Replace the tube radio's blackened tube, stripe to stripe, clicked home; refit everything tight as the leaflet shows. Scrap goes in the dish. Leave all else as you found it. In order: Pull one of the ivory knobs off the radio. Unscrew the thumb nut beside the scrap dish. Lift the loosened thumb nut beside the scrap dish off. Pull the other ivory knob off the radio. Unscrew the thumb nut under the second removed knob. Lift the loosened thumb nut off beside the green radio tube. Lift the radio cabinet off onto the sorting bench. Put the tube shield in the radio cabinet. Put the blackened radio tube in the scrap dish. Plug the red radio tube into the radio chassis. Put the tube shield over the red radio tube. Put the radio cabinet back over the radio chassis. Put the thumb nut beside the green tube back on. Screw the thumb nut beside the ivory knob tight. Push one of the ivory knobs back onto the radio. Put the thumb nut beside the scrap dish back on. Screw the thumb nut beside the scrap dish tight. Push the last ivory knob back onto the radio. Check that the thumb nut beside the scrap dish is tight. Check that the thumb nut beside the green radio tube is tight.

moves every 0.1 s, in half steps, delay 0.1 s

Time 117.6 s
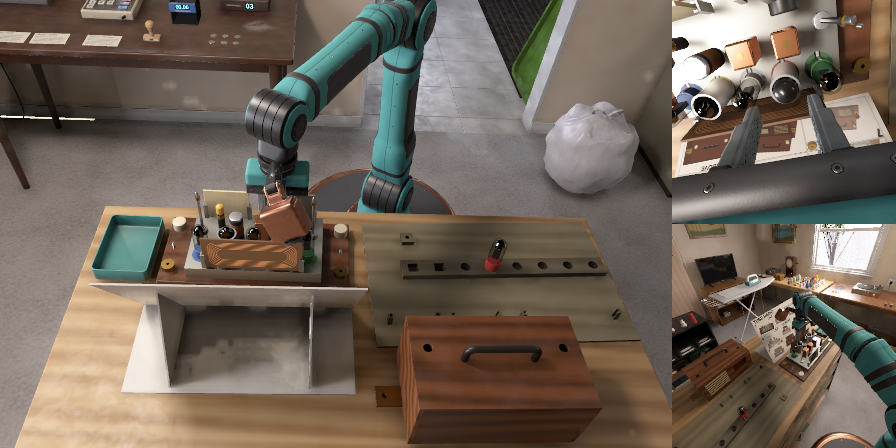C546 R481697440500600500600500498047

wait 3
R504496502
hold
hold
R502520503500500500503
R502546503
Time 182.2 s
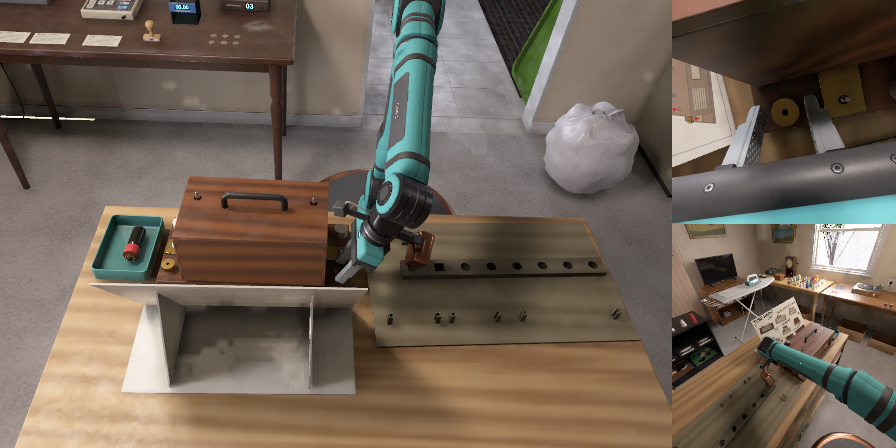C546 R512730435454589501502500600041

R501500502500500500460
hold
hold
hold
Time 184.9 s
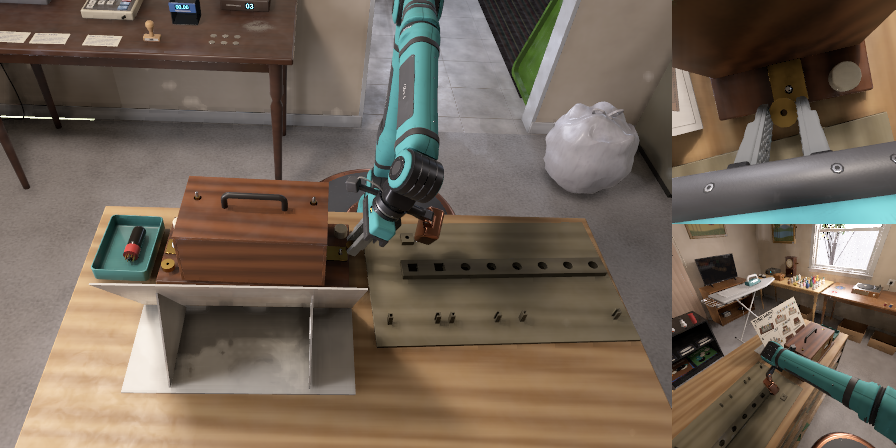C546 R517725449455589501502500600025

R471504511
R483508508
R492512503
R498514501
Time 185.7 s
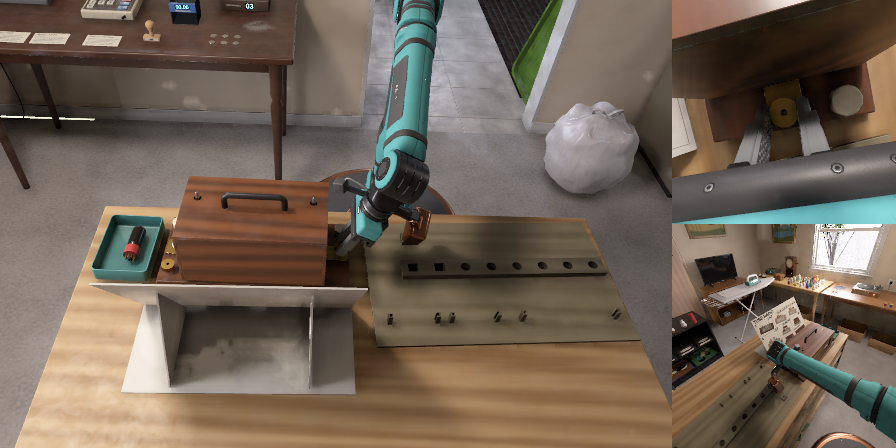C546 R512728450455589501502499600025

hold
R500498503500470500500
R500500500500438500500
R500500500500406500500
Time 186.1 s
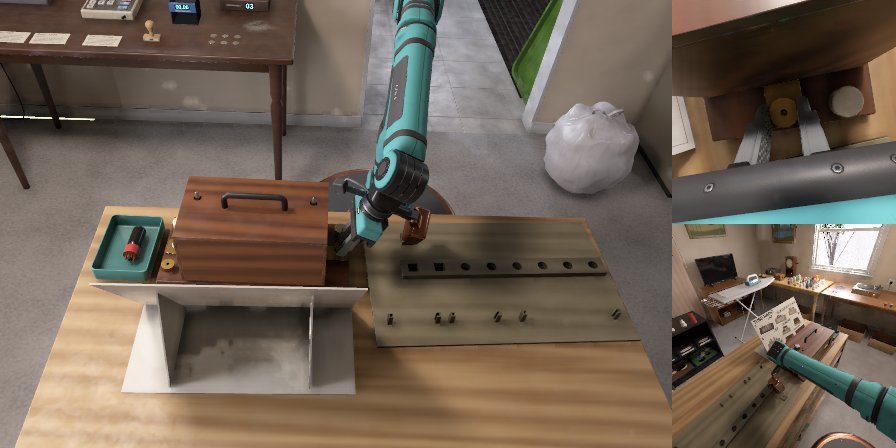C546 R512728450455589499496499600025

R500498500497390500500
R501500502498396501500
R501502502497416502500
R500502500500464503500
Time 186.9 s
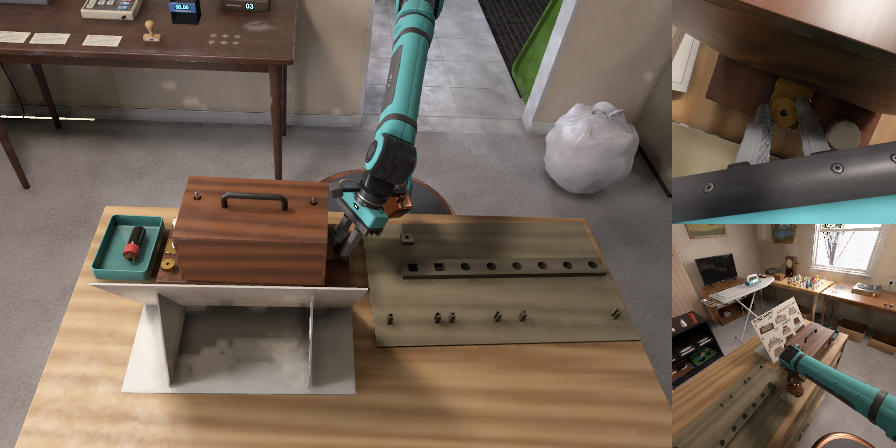C546 R512729450459589482460500591025

R495500496498642501500
R498500497498654501500
R498500501498650504500
R500500503498636504500
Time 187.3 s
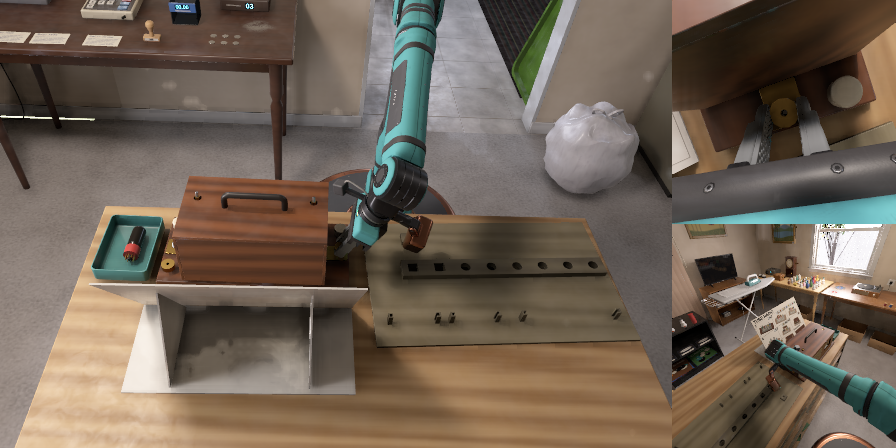C546 R512729450459590517534498594025

R501500504498600504500
R500500503498560504514
R498500501498500504512
R498500501498444504500
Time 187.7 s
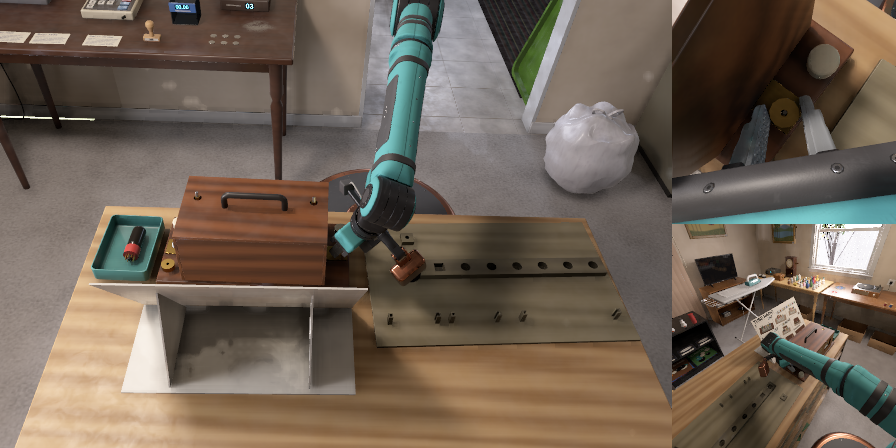C546 R512729450468589532569499573039

R500496500498394501500
R500494500498362501500
R502496499498348501500
R500498497498348501500
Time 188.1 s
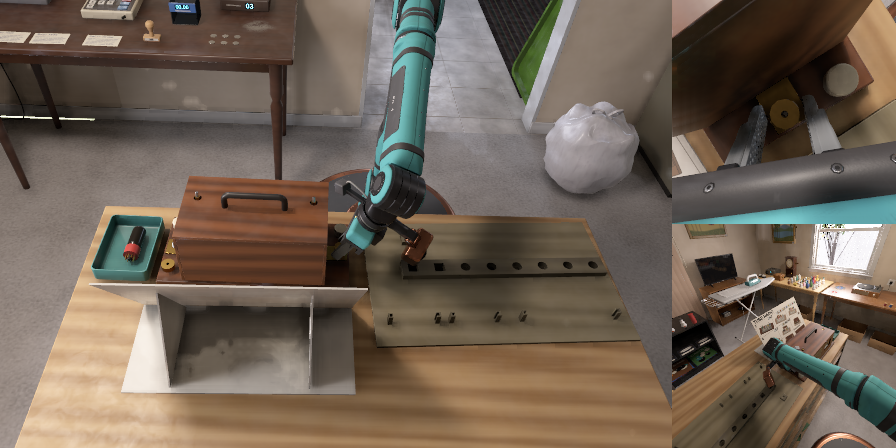C546 R512729450456589507515499599037

R503498498498356501500
R503496498498366501500
R503496498498382501500
R501496502498416501500
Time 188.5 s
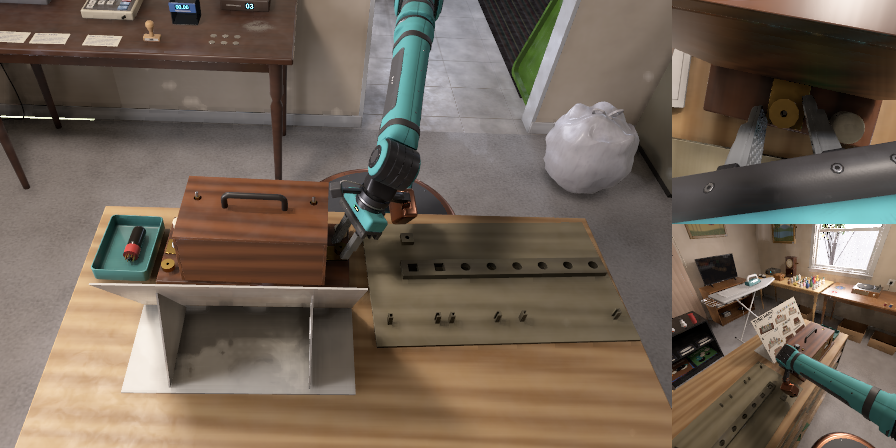C546 R512729450461590479452500588037

R500496500498456501482
R499498498498512501500
R498498497500558500500
R496498495500596500500
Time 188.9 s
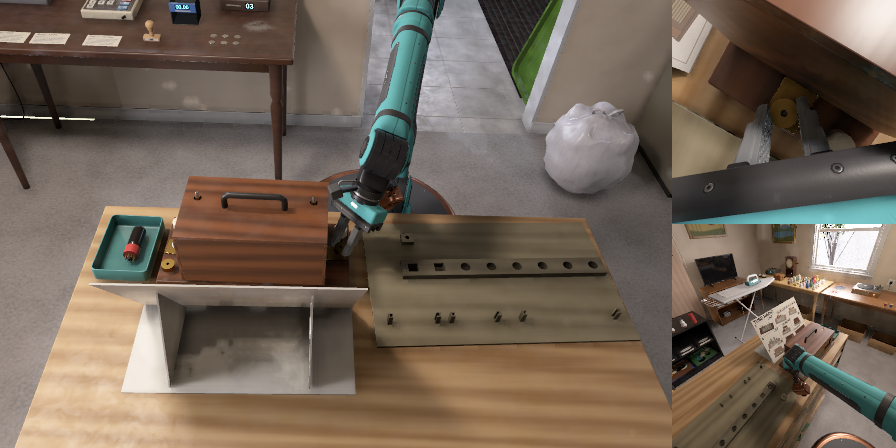C546 R512729449464589472438500578026

R496498495498620501500
R496498495498634501492
R496498495497648502500
R498498497497654502500
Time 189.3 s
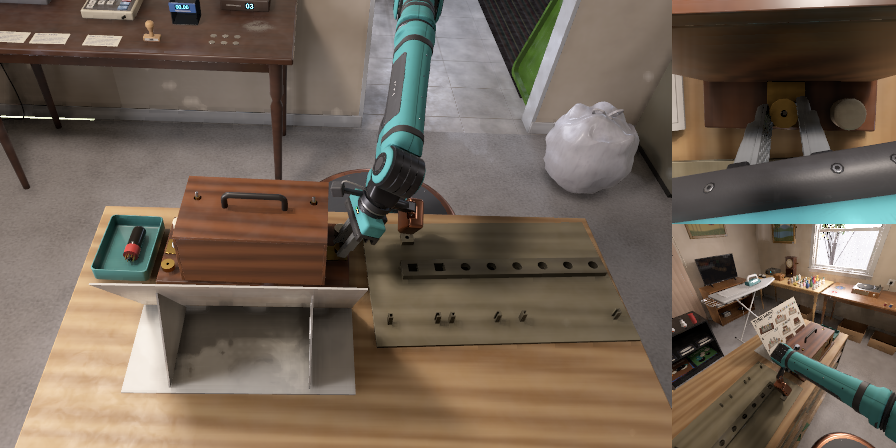C546 R512729450456590501499498600026

R500498500498652504500
R501498504496636505500
R502496503496596505500
R501498502496546505515
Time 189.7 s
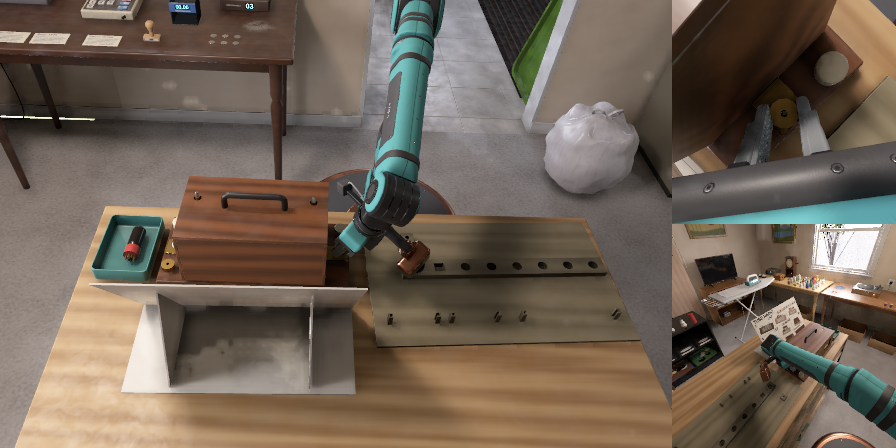C546 R512729451467589531565498576025

R498498501498478504512
R499498498497420502500
R499498498497374502500
R500498497497352502500
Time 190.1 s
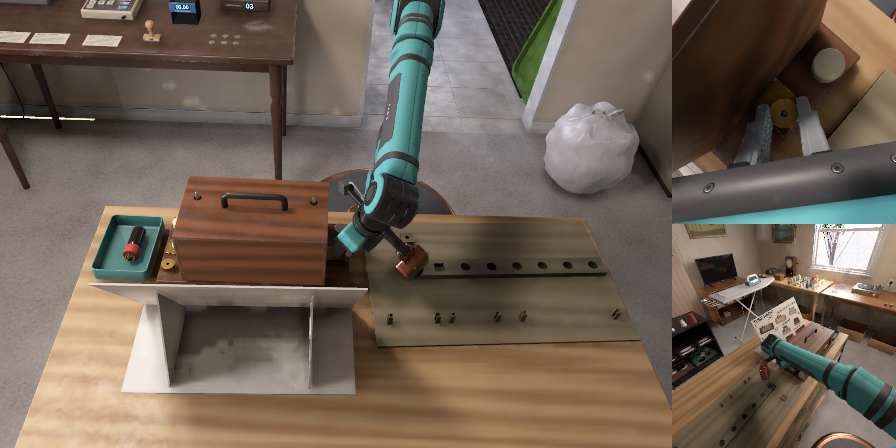C546 R512729450460589521546499589026

R500498497498346501500
R502496499498350501500
R502494499498360501500
R502494499498370501500
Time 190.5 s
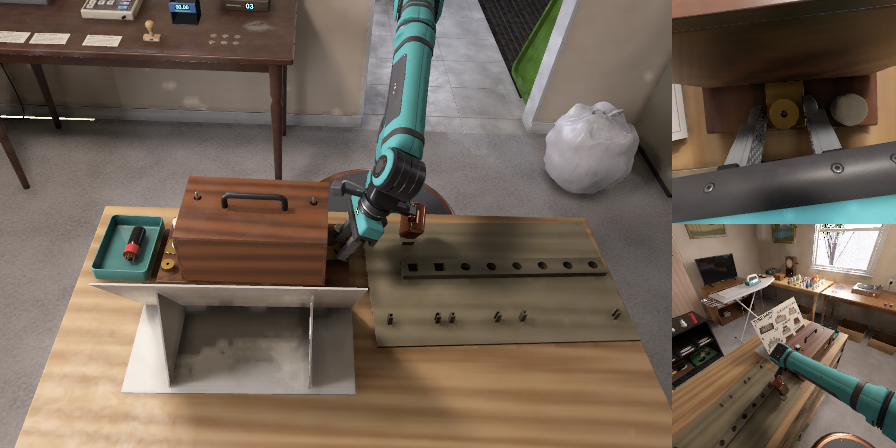C546 R512730450458590487469500595037

R502494499498394501500
R500496500498430501500
R500498500498478501482
R499498498498532501500
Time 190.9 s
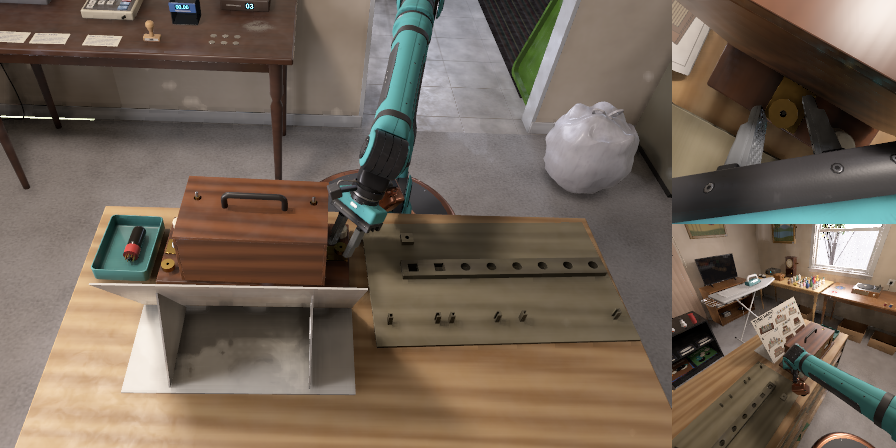C546 R512729449467589469432500573037

R498498497500574500500
R496498498500606500500
R496498495498626501500
R496498495498640501500
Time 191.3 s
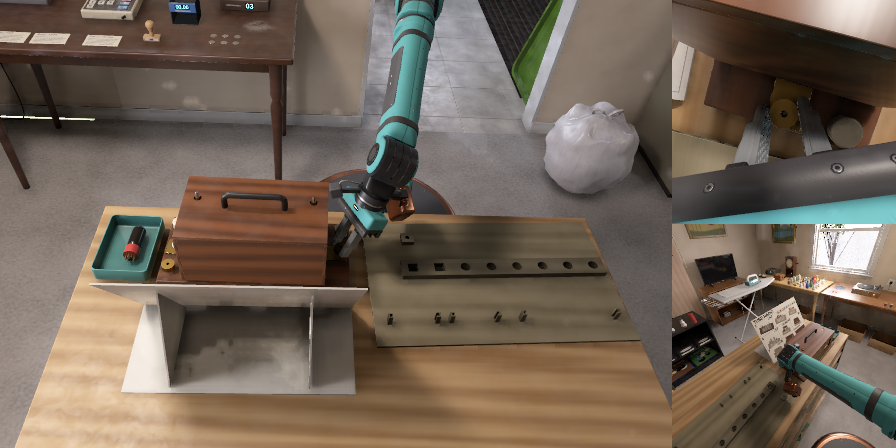C546 R512729450459590483461499592027

R498498497497654502490
R499498498498654504500
R502498503498646504500
R502498503498614504500
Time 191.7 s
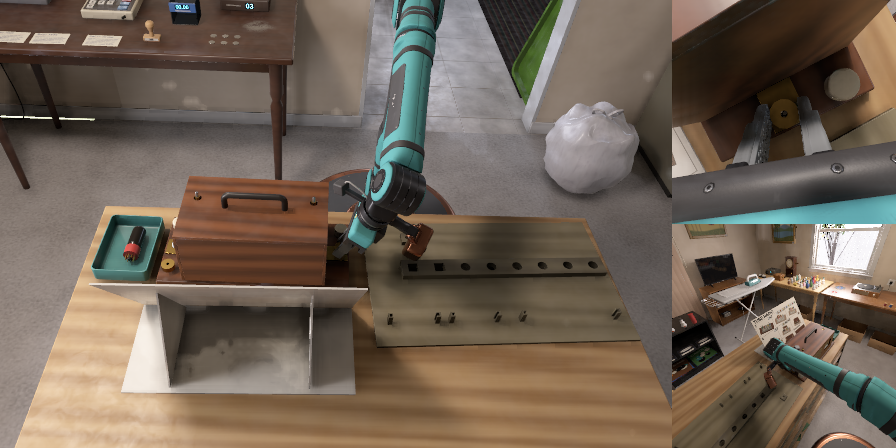C546 R512729450461589522545498589027

R502498503496572505500
R501498502498536504515
R501498502498516504511
hold
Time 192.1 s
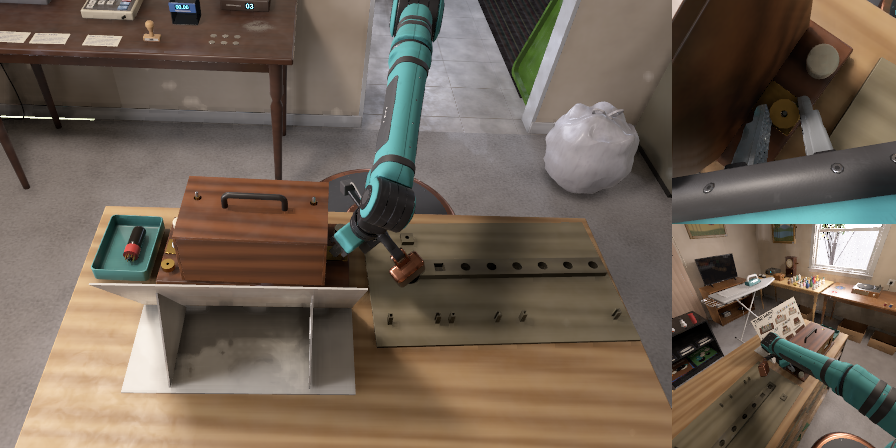C546 R512729450468589533570499571041

hold
hold
hold
R498498501500460500500
R497498500500420500500
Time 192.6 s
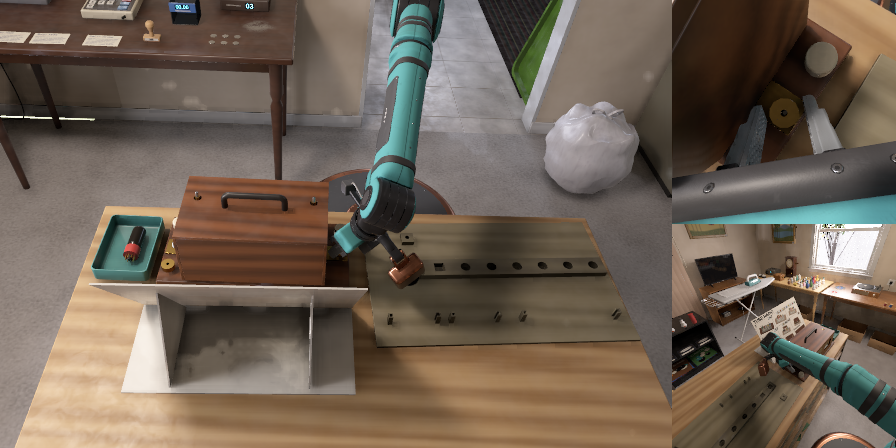C546 R512729451468589533571500570038

R498498501500378500503
R500496500497354500500
R502496499498348501496
R500496497498350501500
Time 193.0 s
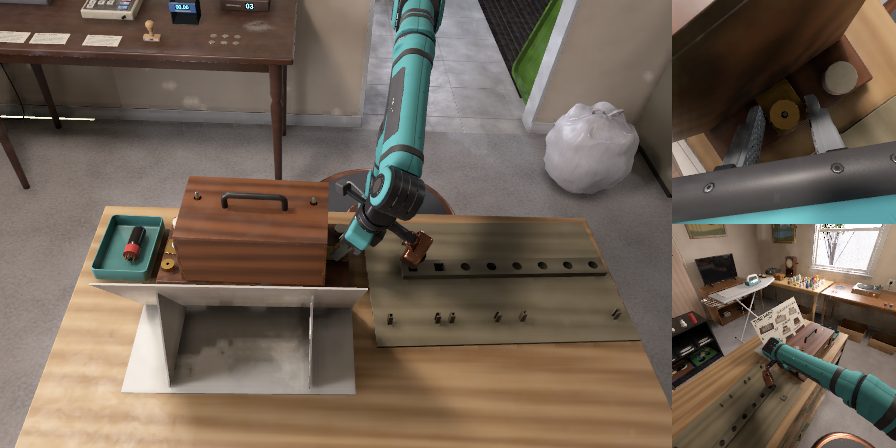C546 R512730450457589514529499596041

R502496496498358501500
R503496498498368501500
R503496498498390501500
R501496502498426501500
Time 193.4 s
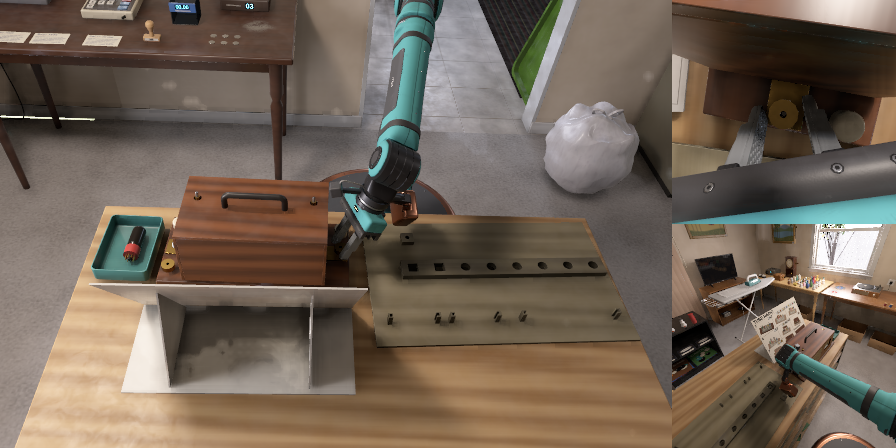C546 R512730450462589477448500586037

R500496500498472501482
R499498498498528501500
R496498498500572500500
R495498496500604500500
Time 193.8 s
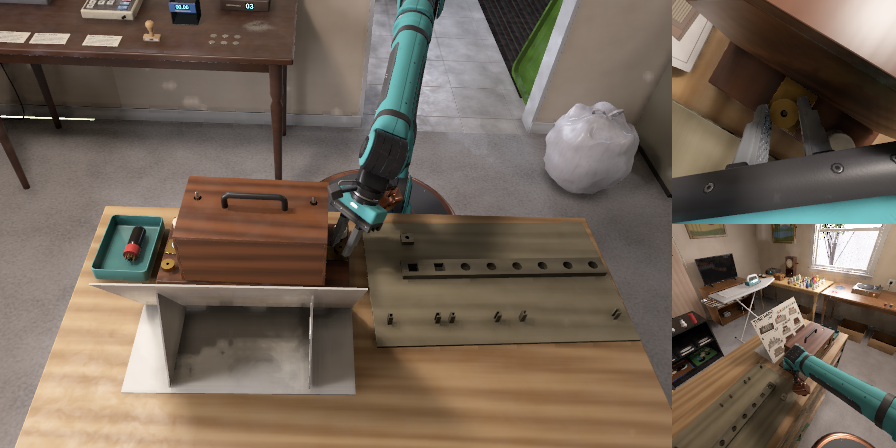C546 R512729449465589471437500577027

R495498496500624500500
R495498496498638501500
R498498497497652502500
R499498498497654502500
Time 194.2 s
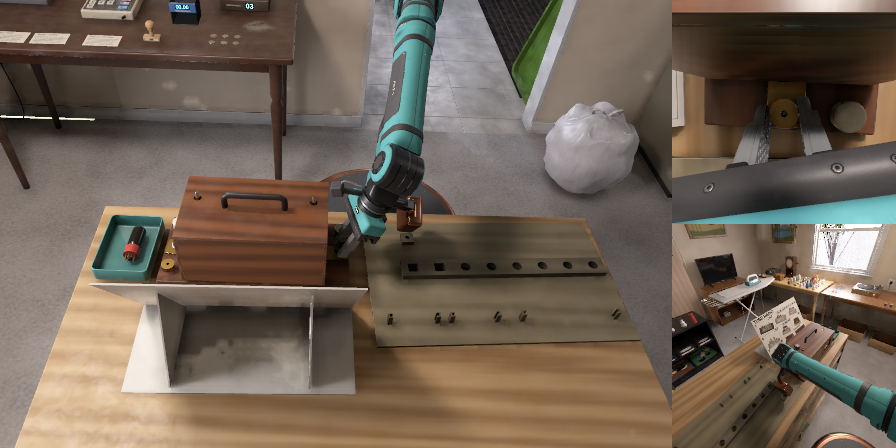C546 R512729450456590499495498600027

R500498503496650505500
R501498504498624504500
R500498503498582504500
R500498503498524504515
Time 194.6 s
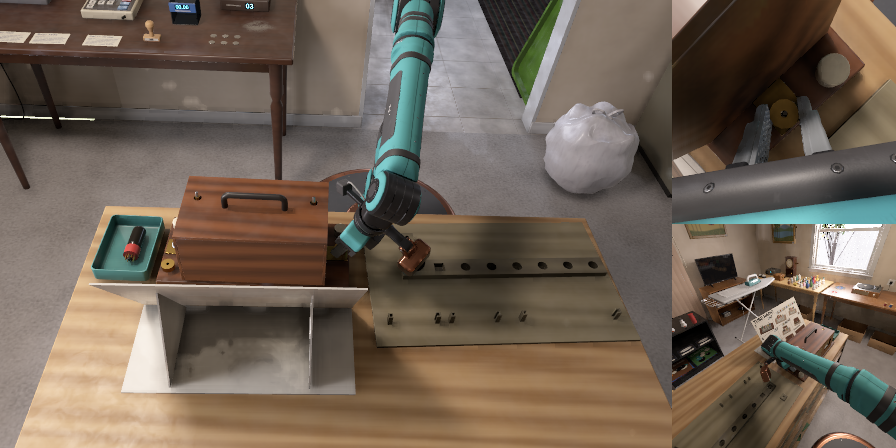C546 R512729451466589530564498577027

R498498501497460502510
R500498500497404502500
R500496500498366501500
R502496499498348501500
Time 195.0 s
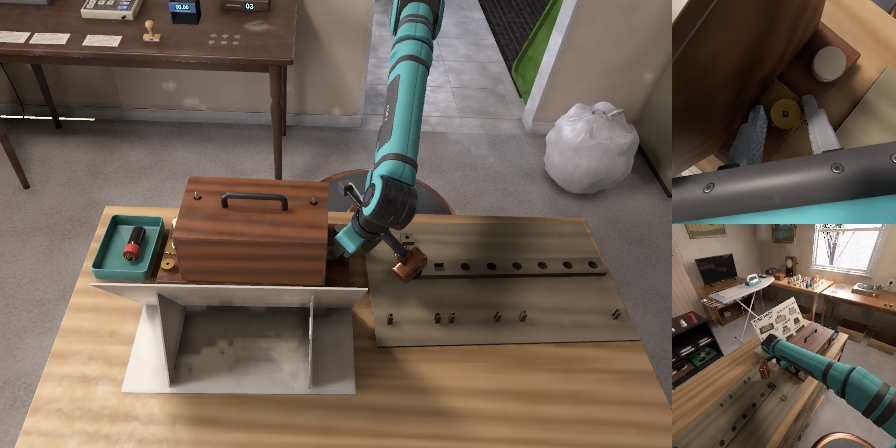C546 R512730450461589523549499587037

R500496497498346501500
R503496498498352501500
R502496499498364501500
R503496498498374501500
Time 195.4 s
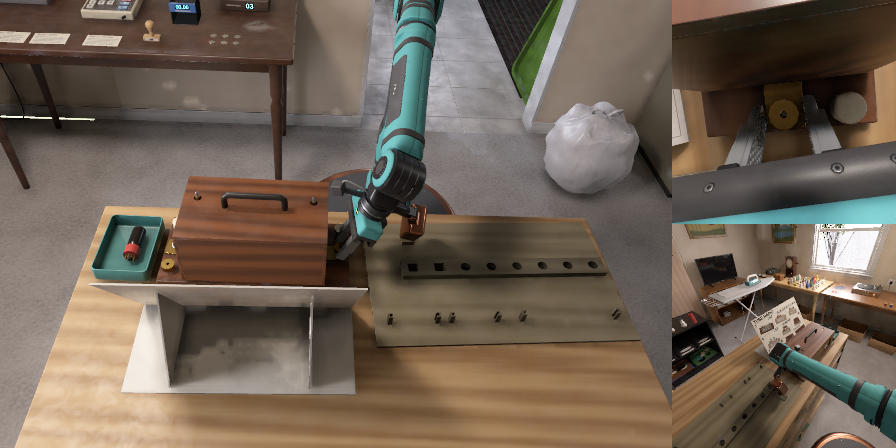C546 R512729450457589488473499596037

R502496499498404501500
R500496500498442501482
R500498500498496501500
R498498497498546501500
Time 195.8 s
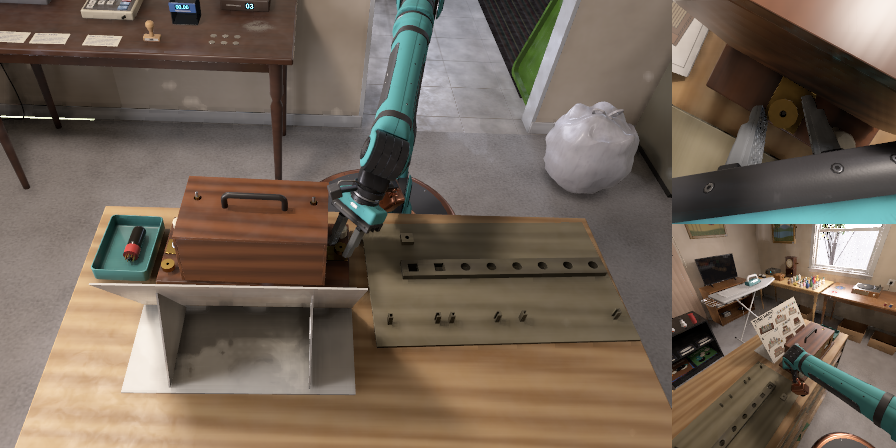C546 R512729449467589470432500574028

R496498498500586500500
R495498496500614500500
R495498496498630501500
R498498497498644501490
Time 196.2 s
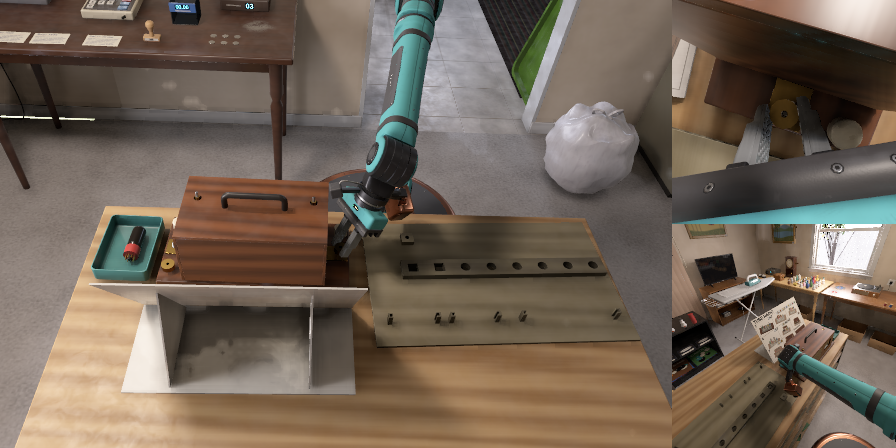C546 R512729450458589486466499594026

R500498497497652502500
R500498500497654502500
R502498503496644505500
R502498503498608504500
